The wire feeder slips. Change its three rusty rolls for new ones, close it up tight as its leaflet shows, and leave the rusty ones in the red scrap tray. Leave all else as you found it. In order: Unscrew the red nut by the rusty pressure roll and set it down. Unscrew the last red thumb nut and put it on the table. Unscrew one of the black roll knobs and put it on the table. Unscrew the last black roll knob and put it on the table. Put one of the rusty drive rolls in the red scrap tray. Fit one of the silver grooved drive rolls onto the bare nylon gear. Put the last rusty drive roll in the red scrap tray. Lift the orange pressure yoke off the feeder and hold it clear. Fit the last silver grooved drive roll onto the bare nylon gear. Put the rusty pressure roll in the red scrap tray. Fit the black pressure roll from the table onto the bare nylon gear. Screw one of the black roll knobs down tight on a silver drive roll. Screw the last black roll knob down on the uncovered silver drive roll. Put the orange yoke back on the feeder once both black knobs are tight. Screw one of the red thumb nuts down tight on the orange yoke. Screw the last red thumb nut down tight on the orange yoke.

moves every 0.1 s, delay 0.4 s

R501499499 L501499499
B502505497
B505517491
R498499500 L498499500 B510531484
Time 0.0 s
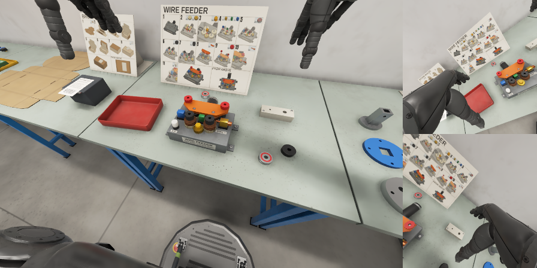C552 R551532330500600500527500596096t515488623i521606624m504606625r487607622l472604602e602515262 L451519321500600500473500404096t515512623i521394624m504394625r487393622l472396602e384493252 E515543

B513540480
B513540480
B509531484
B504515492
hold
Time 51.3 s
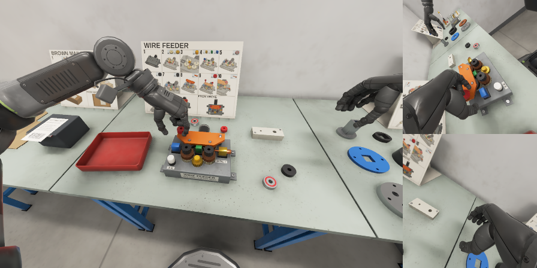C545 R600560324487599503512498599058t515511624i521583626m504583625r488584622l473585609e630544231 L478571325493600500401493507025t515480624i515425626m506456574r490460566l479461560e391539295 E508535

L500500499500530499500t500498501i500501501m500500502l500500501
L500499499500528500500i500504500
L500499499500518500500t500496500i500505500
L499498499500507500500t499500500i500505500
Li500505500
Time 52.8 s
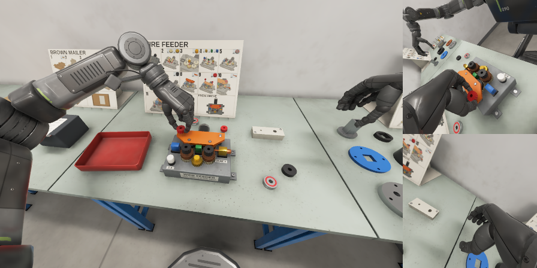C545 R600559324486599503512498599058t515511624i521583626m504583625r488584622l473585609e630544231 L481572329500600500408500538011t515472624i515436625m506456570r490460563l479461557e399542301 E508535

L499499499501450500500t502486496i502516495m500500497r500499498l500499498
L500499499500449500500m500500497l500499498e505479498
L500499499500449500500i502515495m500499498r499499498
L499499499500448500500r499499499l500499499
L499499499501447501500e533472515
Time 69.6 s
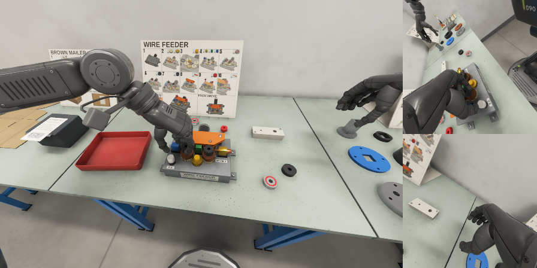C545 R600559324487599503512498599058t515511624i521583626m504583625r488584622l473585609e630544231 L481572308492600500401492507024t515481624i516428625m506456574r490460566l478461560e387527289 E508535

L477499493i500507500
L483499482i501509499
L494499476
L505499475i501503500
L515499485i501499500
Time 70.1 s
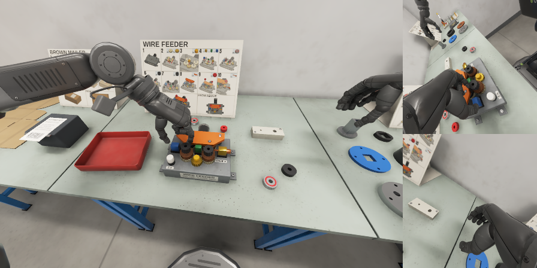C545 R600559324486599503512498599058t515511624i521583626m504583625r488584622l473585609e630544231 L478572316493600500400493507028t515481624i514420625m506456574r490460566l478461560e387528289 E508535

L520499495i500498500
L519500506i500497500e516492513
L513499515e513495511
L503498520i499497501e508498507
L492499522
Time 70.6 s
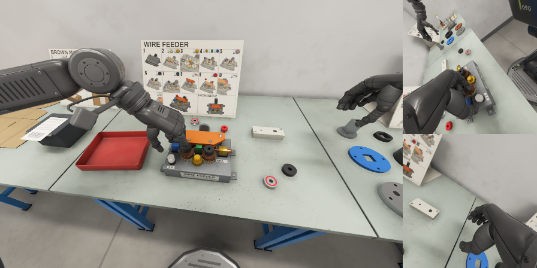C545 R600559324487599504512498599058t515511624i521583626m504583625r488584622l473585609e631544231 L477572308493600501401493507024t515481624i515428625m506456574r490460566l478461560e384529287 E508535

L482499515
L476500505i499504500
L477499492i500506500
L482499482i501508499
L493499476i502508499
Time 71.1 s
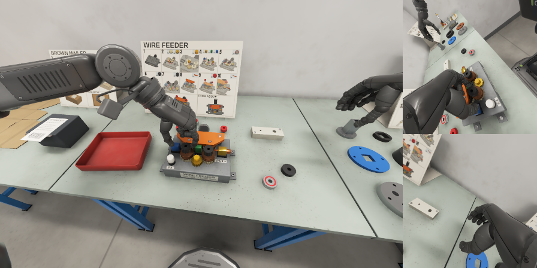C545 R600560324486599503512498599058t515511624i521583626m504583625r488584622l473585609e630544231 L482572314493600500401493508027t515481624i515421626m506456574r490460566l478461560e390527291 E508535

L505499473i501504499
L517499480i501500500e507491504
L524500490i500499500
L524500506i500497500
L519499517
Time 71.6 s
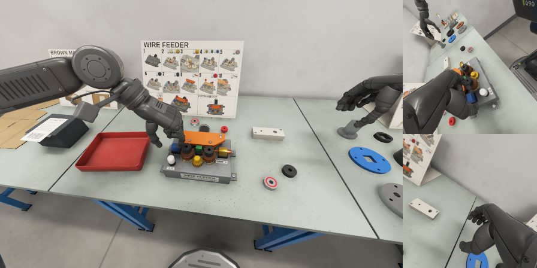C545 R600560324487599503512498599058t515511624i521583626m504583625r488584622l473585609e631544231 L475572311493600500400493507024t515481624i515428625m506456574r490460566l478461560e383530285 E508535

L510499515
hold
hold
hold
hold
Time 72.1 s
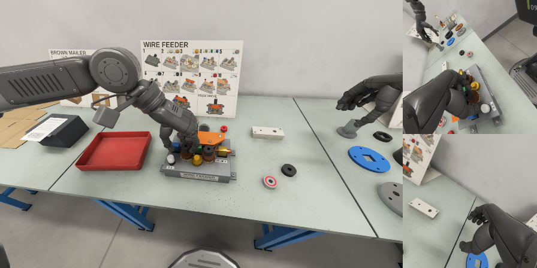C545 R600559324487599503512498599058t515511624i521583626m504583625r488584622l473585609e630544231 L484572309492600500401492507025t515481624i515426625m506456574r490460566l478461560e390526291 E508535

L491499508
L483499515
L477499513
L475499505i500503500e485505488
L477499493i500506500e484504486
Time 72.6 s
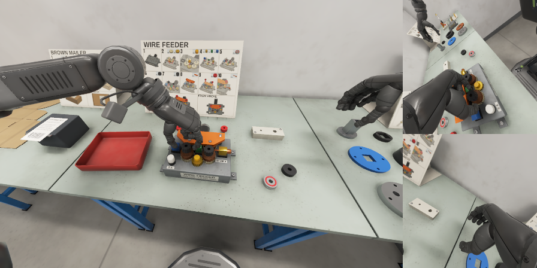C545 R600559324487599503512498599058t515511624i521583626m504583625r488584622l473585609e631544231 L485572311493600500401493507025t515481624i515426625m506456574r490460566l478461560e391526292 E508535

L483499482i501508500e485503486
L494499475i502508500e490500490
L506500475i502503501e498497497
L518500482i501500500e508493506
L524500490i500498500e514492512
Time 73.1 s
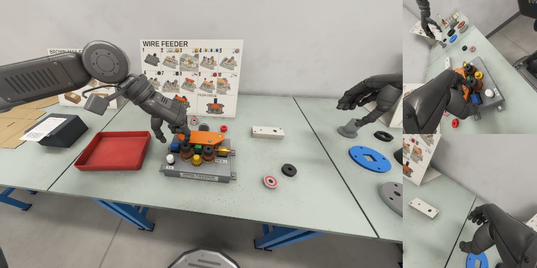C545 R600559323486599503512498599058t515511624i521583626m504583625r488584622l473585609e630544231 L476571315493600501400493506027t515481624i513421625m506456574r490460566l478461560e385529287 E508535

L524499505e519492516
L519500516500500499500t500498500i499501500e517496515
L511501515500500496500t501497500i500503500
L504502506500503493500t501492499i501508499m500500498r500499498l500500498
L499501500500517494500t500499500i500501500m500500501r500500501l501500500
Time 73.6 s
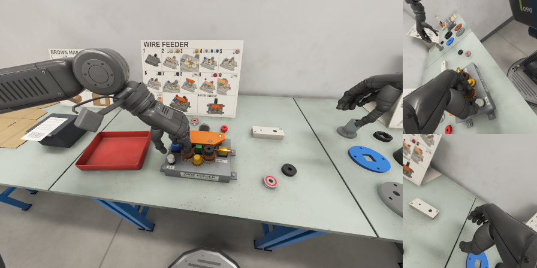C545 R600559324487599503512498599058t515511624i521583626m504583625r488584622l473585609e630544231 L480572306493600501401493507024t515481624i516428625m506456574r490460566l478461560e386527288 E508535

L498500499500532497500t500495499i500505499m500500499r500500499l501500499
L499500500499542499500t499501501i499499501m500500501r500500501l500500501e523512522
L500500500499541500500t499497501i499503501
L500499499500527500500t500498501i500503501l500500501
Lt500495500i500506500
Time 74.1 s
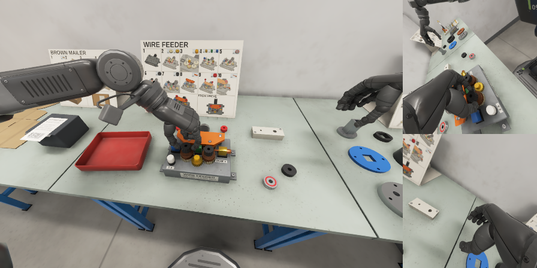C545 R600559324487599503512498599058t515511624i521583626m504583625r488584622l473585609e631544231 L486573311499600500401499516017t516476624i516432625m506456573r490460565l478461559e390530292 E508535

L499499498500502500500t500494500i500507500
L499499499t500497500i500507500
Lt501495498i501506498l500500499
Lt502489497i502511496m500500497r500500497l500500497
Lt502484495i503515494l501500497
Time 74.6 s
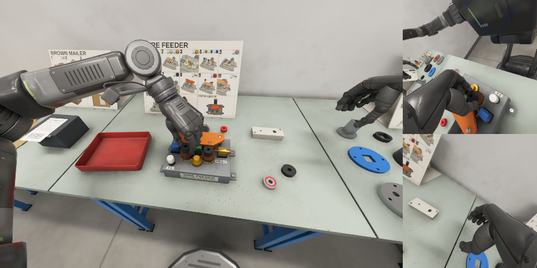C545 R600560324486599503512498599058t515511624i521583626m504583625r488584622l473585609e630544231 L486573311500600500422500563013t515473625i515434626m506456574r490460566l479461560e399534300 E508535

Li502514495m500500497r500500497
L498499499500496500500t501484496m500500497r500500497l501499498
L498498499500479500500i502515495m500500497l501500498
L498498499501459500500m500500497r500500497l500500498e473489478
L498499499501448500500m500500497r500500497l500500498
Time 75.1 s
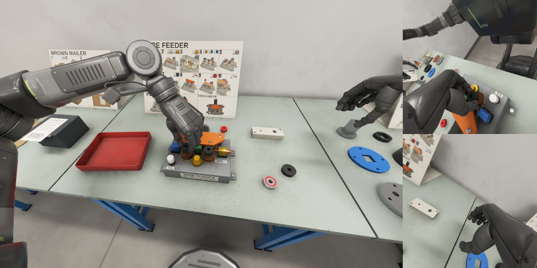C545 R600560324487599503512498599058t515511624i521583626m504583625r488584622l473585609e630544231 L486573311500600500423500563011t515472624i516437626m506456572r490460564l479461557e399534300 E508535

L498498499501447499500e477479472
L499498499500450499500t503486496m500500497r500499497l500499498e486473475
L499498499500453499500
L499498499500454500500m500500497l500499498
L499499499501455500500e510467489
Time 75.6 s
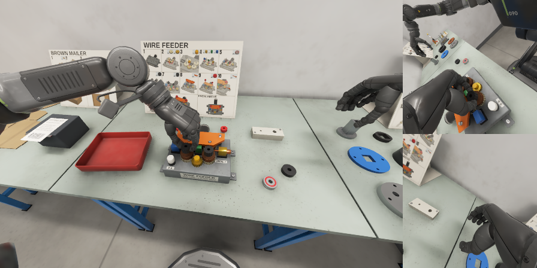C545 R600560324486599503512498599058t515511624i521583626m504583625r488584622l473585609e630544231 L486573311499600500402499522010t514471624i515436626m506456568r490460560l479460554e391531293 E508535

L499499499501455500500m500499498r499499499l500499499
L499499499500453500500
L499499499500450500500
L499499499501448501500r500498499e549460505
L499499498501446501500
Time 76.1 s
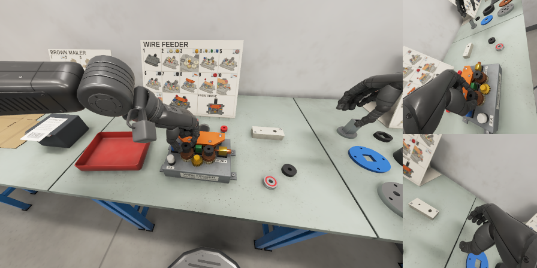C545 R600559324487599503512498599058t515511624i521583626m504583625r488584622l473585609e630544231 L486573311500600499418499443010t515471624i515436625m507456564r490459557l478459552e388516284 E508535

L499498498500445501500e563465503
L499499499500444501500
L499499499500443501500
L499499498500444501500e555489504
L499499498500444501500e547498507
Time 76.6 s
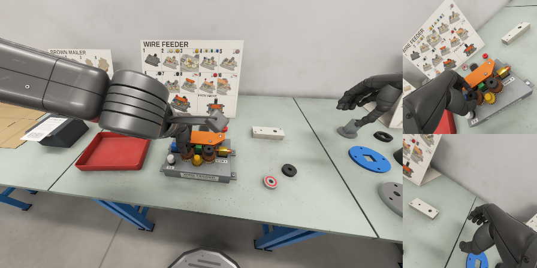C545 R600559324487599503512498599058t515511624i521583626m504583625r488584622l473585609e630544231 L486573311501600500490500401010t515471624i515436625m507455563r490457556l478458551e407499285 E508535

L499499498500445501500
L499498498499460501500
L499496499499481500500
hold
hold
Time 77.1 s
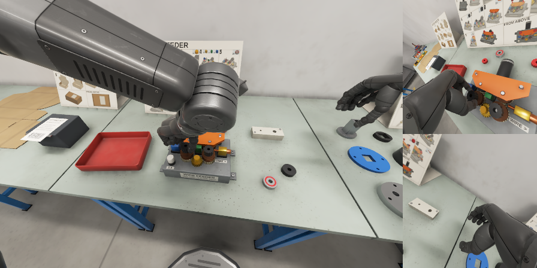C545 R600560324487599503512498599058t515511624i521583626m504583625r488584622l473585609e630544231 L486573312501600501577500436010t515471624i515436625m507455563r490457556l478458551e434491286 E508535

L499499499
hold
hold
L499492499500502500500
L498485500500504500500
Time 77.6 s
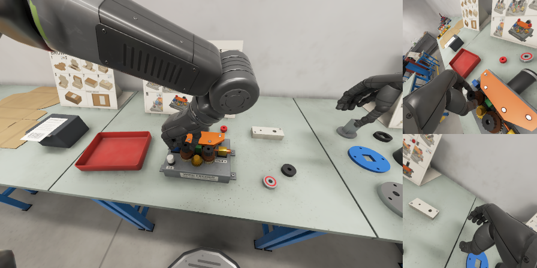C545 R600559324487599503512498599058t515511624i521583626m504583625r488584622l473585609e630544231 L486572311500600500595500467010t516471624i515436625m507455563r490457556l478458551e440492288 E508535

L496481504501510500500
L492481510500516500500
L487487518500520500500
L482494525500520500500t500486496
L480499528500520500500
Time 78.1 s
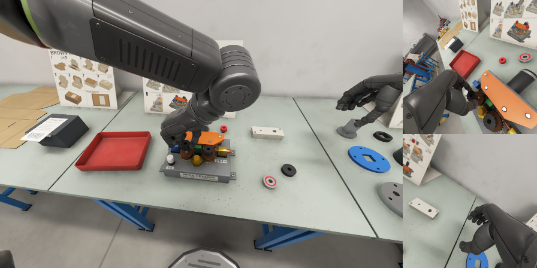C545 R600559324486599503512498599058t515511624i521583626m504583625r488584622l473585609e630544231 L486569311500600500594500465010t516471624i515436625m507455563r490457556l478458551e439491287 E508535

L480500529501520500500e470508501
L481499528501520500500e471509499
L481499527501520500500e470511499
L481501528500521500500e469514500
L481503528501521500500
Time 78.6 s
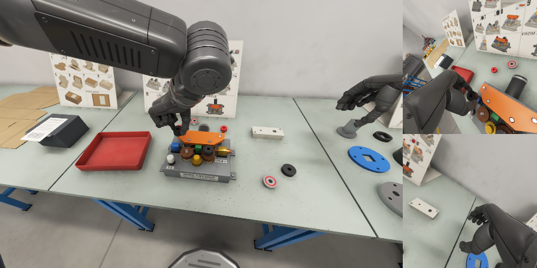C545 R600559324487599503512498599058t515511624i521583626m504583625r488584622l473585609e630544231 L480564322500600499578500437010t515471624i515436625m507455563r490457556l478458551e426493287 E508535

L481506527501520500500
L482508525501520500500
L483512525500520500500
L483514524500520499500
L484517523500520499500
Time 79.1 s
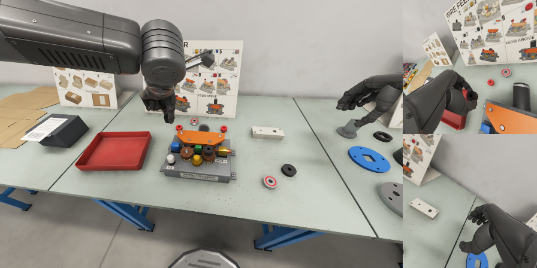C545 R600559324486599503512498599058t515511624i521583626m504583625r488584622l473585609e630544231 L471565337500600499550500414010t515471624i515436625m507455563r490457556l478458551e411499287 E508535

L484518522501520499500e479521499
L484520522501520500500e481524501
L485521521501520500500e480531503
L488523518501520499500
L490525514501520499500
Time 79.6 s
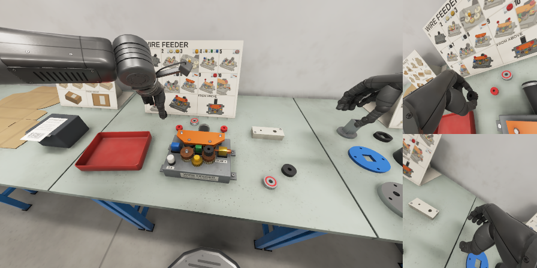C545 R600559324487599503512498599058t515511624i521583626m504583625r488584622l473585609e630544231 L463572349500600499517499402010t515471624i515436625m507455563r490457556l478458551e398510288 E508535

L494526507500516500500
L497525502500512500500
L499518499
L500510499t501489498i502512497
L500504498t500496499i500504499
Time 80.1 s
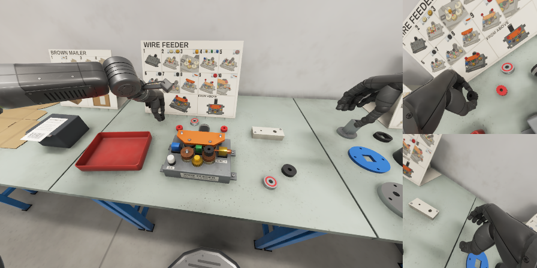C545 R600559324487599503512498599058t515511624i521583626m504583625r488584622l473585609e631544231 L457584360500600500482500402010t515471624i515436625m507455563r490457556l478458551e389523289 E508535

Lt500501500i500499500
Li500499500
Lt500502500i500498500
Lt500502500i500498500
Lt500505500i500494500m500501502r500501501l500501501
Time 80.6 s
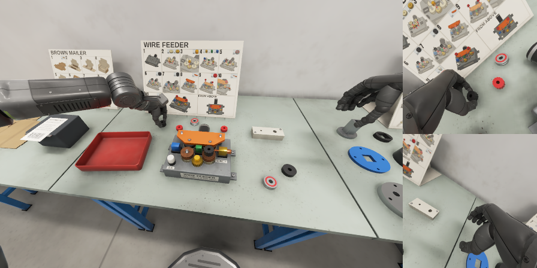C545 R600559324487599503512498599058t515511624i521583626m504583625r488584622l473585609e631544231 L457592361500600500472500404011t514472625i515436626m507455563r490457556l478458551e388528289 E508535

L499499500500501500500t500505500i500494500m500501506r500501502l500500503
Lm500502507r500502506l500501503
Lt501502500m500501507r500501504l501502506
L500499499m500500506r500502506
Lr500501505l500500503
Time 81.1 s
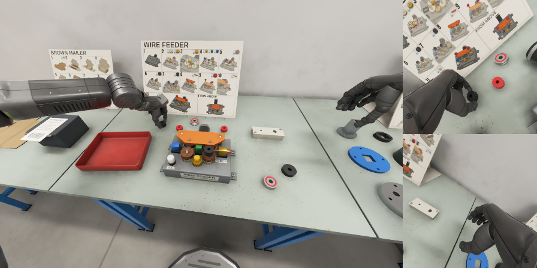C545 R600559324487599503512498599058t515511624i521583626m504583625r488584622l473585609e631544231 L457592360500600500472500404016t514475624i515432626m507455563r490457556l478458551e388528289 E508535

Ll500500502
hold
Lr500500501
Lm500500501l501500501
hold
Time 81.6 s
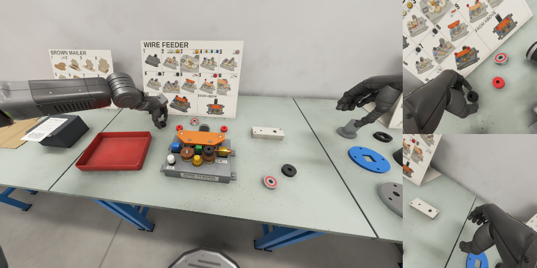C545 R600559324487599503512498599058t515511624i521583626m504583625r488584622l473585609e631544231 L457592361500600500471500404022t515479624i515427626m507457573r490460564l478461558e388528290 E508535

hold
L499489499500502500500
L500479498500506500500
L501473497501512499500e496493493
L504475494500517500500
L508477490500519500500
L512480486500520500500
L513482484500520500500
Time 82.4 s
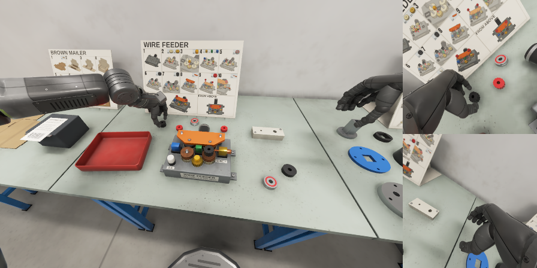C545 R600559324487599503512498599058t515511624i521583626m504583625r488584622l473585609e631544231 L457588360500600500468500405022t515479624i515427626m507457574r490460566l479461560e387527289 E508535

L514482483500520500500
L514482483500520500500
L514483483500520499500
L514485483499519499500
L515486482499519500500e505498504
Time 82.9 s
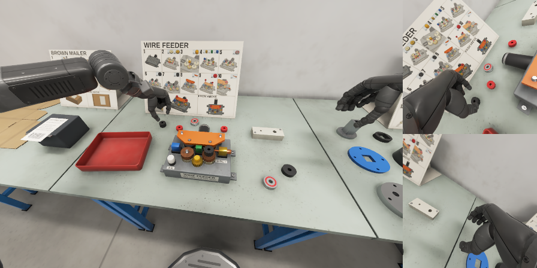C545 R600560324487599503512498599058t515511624i521583626m504583625r488584622l473585609e631544231 L461578356500600500439500421022t515479624i515427626m507457574r490460566l479461560e385526286 E508535

L516487482500520500500e506498505
L516489482500520500500e506498505
L516491481500520500500
L516493480500520500500
L516495479499520500500
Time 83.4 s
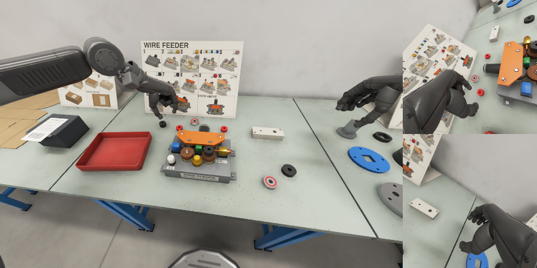C545 R600560324487599503512498599058t515511624i521583626m504583625r488584622l473585609e631544231 L469570347500600500416500446022t515479624i515427626m507457574r490460566l479461560e386526287 E508535

L517496479499520500500
L518498479500520500500
L518499479500519499500
L518499479500519499500e514500511
L518499479499519500500e514498510
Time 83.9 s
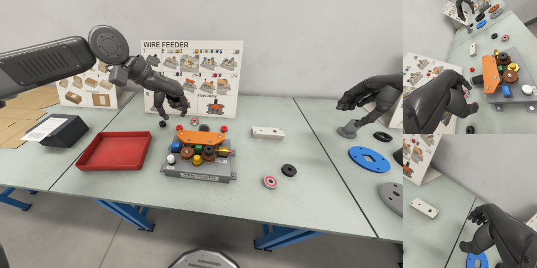C545 R600559324487599503512498599058t515511624i521583626m504583625r488584622l473585609e631544231 L477566337500600500402500478022t515479624i515427626m507457574r490460566l479461560e390526290 E508535

L518499479500520500500
L517499479500520500500
L517499479500519500500
L517499479499519500500
L518499478499520500500
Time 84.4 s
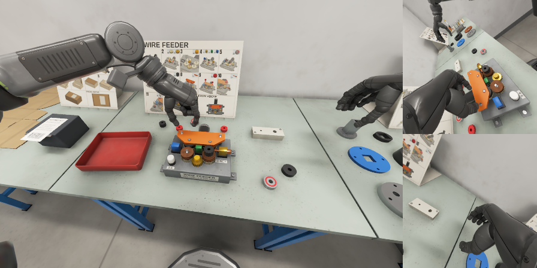C545 R600560324487599503512498599058t515511624i521583626m504583625r488584622l473585609e631544231 L486566327500600500401500513022t515479624i515427626m507457574r490460566l479461560e396527295 E508535

L518499479500520500500e521498511
L517500479500519499500
L516501481500519500500
L510509487500515500500
L504516494500509500500t500497500i500504500
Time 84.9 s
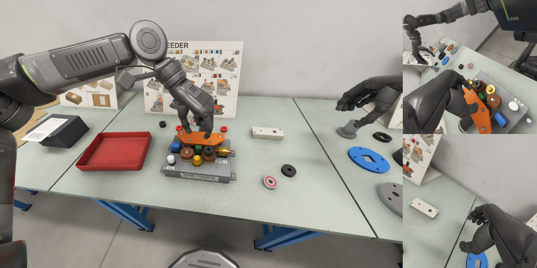C545 R600560324487599503512498599058t515511624i521583626m504583625r488584622l473585609e630544231 L495566316500600500411500546022t515479624i515427626m507457574r490460566l479461560e405528301 E508535

L499520498500504500500t500495500i500506500
L498517499t500495500i500506500e500507502
L499510499t500495500i500507500e500503501
L499502499500500499500t500496500i500507500
L499499499t499498500i500507500
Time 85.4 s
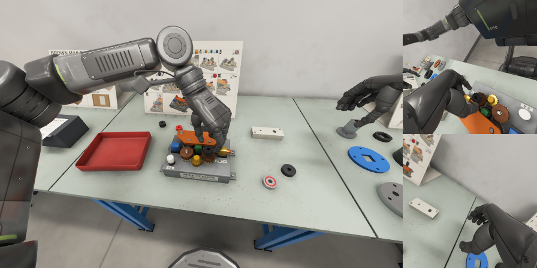C545 R600560324486599503512498599058t515511624i521583626m504583625r488584622l473585609e630544231 L502569309500600500427500569021t515478624i515428626m507457574r490460566l479461560e413530306 E508535

Lt500496499i501505498
Lt501490497i502510496m500500497r500500498l500500498
Lt501485496i502514495r500500497
Lt501485496m500500497l501500497
L499499499500490500500i502515495m500500497r500500497
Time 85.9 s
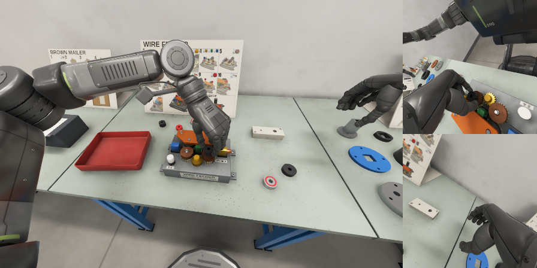C545 R600559324487599503512498599058t515511624i521583626m504583625r488584622l473585609e630544231 L502574308500600500428500570012t515474625i515435627m507457574r490460566l479461560e413532306 E508535

L499499499500471500500m500500497r500500497l501499498e479490488
L499498499500457500500m500500497l500500498
L498498500500451500500i502514496m500500497r500500497l500500498e473472476
L498498500500461500500t501493498i501507498m500500499r500500499l500500499
L497497499501479501500t501500500i500501500m500500502r500500501l500500501
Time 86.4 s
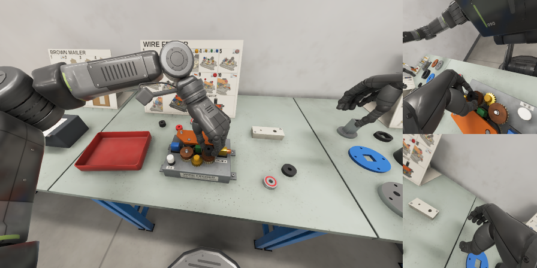C545 R600559324486599503512498599058t515511624i521583626m504583625r488584622l473585609e630544231 L502574308500600500425500566011t515472624i515437625m507456571r490460563l479461557e412531306 E508535

L496497499501493503500t501502500i500500499m500500502
L494497500501499504500t501503500i500500499
L494497500500500504500t500504500i500500499
L495497500500500503500t500504500i500501499
L493498504t500507500i500497499m500500502r500500502l500500502
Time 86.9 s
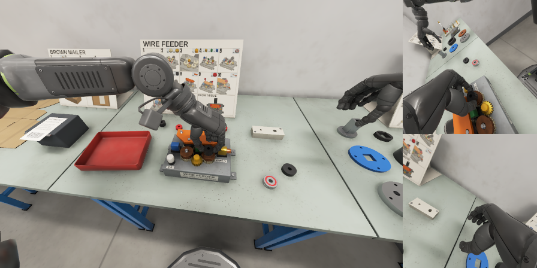C545 R600559324486599503512498599058t515511624i521583626m504583625r488584622l473585609e630544231 L501573309499600500400499508011t514472624i515435626m507456568r490460560l479460555e402521297 E508535

L490498512i501497499
L484499515m499500504r500500503l501501502
L478499510l500500502
L477499499t501500500i501505500r500500502
L480499487500501501500i501507500m500500501l500500501e484500489
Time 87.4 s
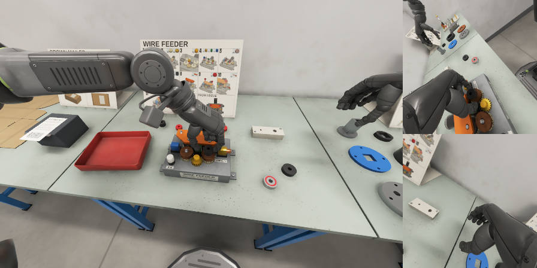C545 R600559324486599503512498599058t515511624i521583626m504583625r488584622l473585609e630544231 L499573309494600500400494507021t514477624i514426626m507456570r490460562l479460556e402519297 E508535

L488500478i502508500e491496491
L499500473i502506500
L511500479i501502500
L519499490i500499500
L520500501i499498500
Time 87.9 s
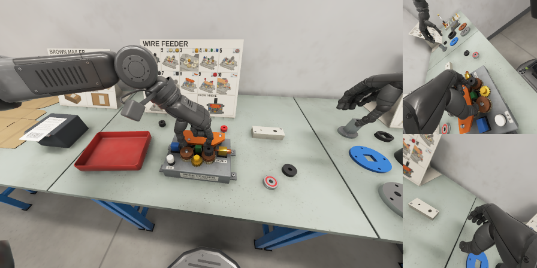C545 R600559323487599503512498599058t515511624i521583626m504583625r488584622l473585609e630544230 L491572312494600501400494506026t515481624i514423625m506457574r490460565l478461559e396522293 E508535

L517499511
L508498518i499498500
L498498523e504503504
L486500519i499501500e494504498
L478500510
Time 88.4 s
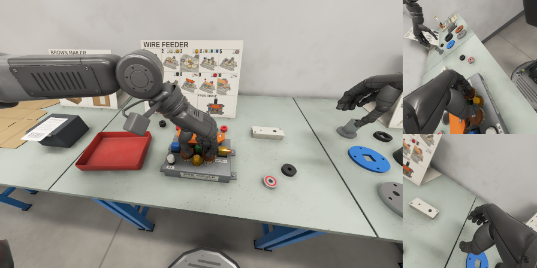C545 R600559324486599503512498599058t515511624i521583626m504583625r488584622l473585609e630544231 L496573305493600500401493507024t515481624i516427625m506457574r490460566l479461559e399520295 E508535

L476499499i500505500
L479499487i501507500
L488499479i502507500
L499499473i502506500
L510499479
